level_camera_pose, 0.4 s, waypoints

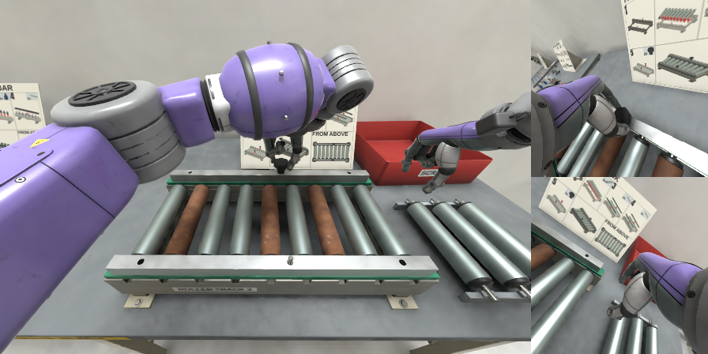R 325 237 297, 0 100 0, -1 0 100, 35, tips 15 12 124, 14 81 125, 6 44 74, -10 40 66. L 41 250 372, 1 100 0, 80 0 -61, 21, tips 14 -22 125, 15 -71 125, 6 -45 64, -10 -42 56. Base. Head 0 39. Camera 1200, 0 63 78, 100 0 0
R581559324500600500499500600035t500500500i500500500m500500500r500500500 L510563343501600500580500439021t500500500i500500500m500500500r500500500 B500500500 E500500

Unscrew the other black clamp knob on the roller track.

R581559324500600500498500600035i500501500r500501500 L510563343500600500595500468005t502488498i501512497
